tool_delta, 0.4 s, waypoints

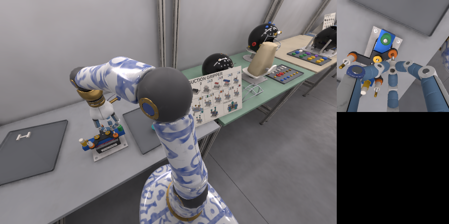R -269 471 350, 0 100 0, 42 0 -91, 13, tips 0 -15 145, 12 7 145, -12 7 145. Base. Head -30 47. Camera 657, 0 73 68, 100 0 0

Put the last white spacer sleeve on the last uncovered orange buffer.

R500500503500500500487t500507497i493496496m508494495
